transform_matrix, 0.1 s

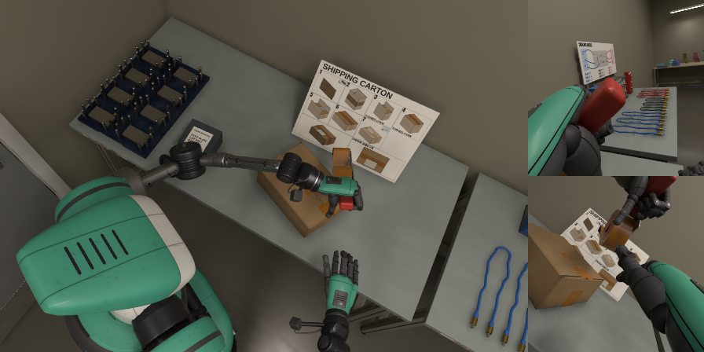R 495 -248 988, 45 38 -81, 62 52 59, 0, tips 55 104 75, 22 106 124, 4 112 124, -13 110 121, -32 105 102. L 596 -170 1136, 12 -75 -66, -75 37 -55, 53, tips -11 29 108, 21 -41 66, 6 -37 67, -9 -30 66, -19 -32 86. Base. Camera 133 -267 2122, 30 30 -91, 82 -57 8
right matrix: -0.651 0.615 0.445 0.495 0.759 0.525 0.385 -0.248 0.003 0.588 -0.809 0.988; gripper: 0.000; thumb: 0.055 0.104 0.075; index: 0.022 0.106 0.124; middle: 0.004 0.112 0.124; ring: -0.013 0.110 0.121; little: -0.032 0.105 0.102
left matrix: -0.651 -0.750 0.119 0.596 -0.558 0.365 -0.745 -0.170 0.516 -0.551 -0.656 1.136; gripper: 0.053; thumb: -0.011 0.029 0.108; index: 0.021 -0.041 0.066; middle: 0.006 -0.037 0.067; ring: -0.009 -0.030 0.066; little: -0.019 -0.032 0.086
base: 0.000 0.000 0.000

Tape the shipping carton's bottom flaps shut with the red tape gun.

right matrix: -0.651 0.615 0.445 0.495 0.759 0.524 0.385 -0.248 0.003 0.589 -0.808 0.988; thumb: 0.056 0.103 0.075; index: 0.022 0.111 0.122; middle: 0.004 0.111 0.125
left matrix: -0.570 -0.807 0.152 0.605 -0.575 0.259 -0.776 -0.178 0.587 -0.530 -0.612 1.149; gripper: 0.045; thumb: -0.023 0.023 0.108; index: 0.021 -0.043 0.063; middle: 0.006 -0.040 0.065; ring: -0.009 -0.031 0.064; little: -0.017 -0.031 0.084
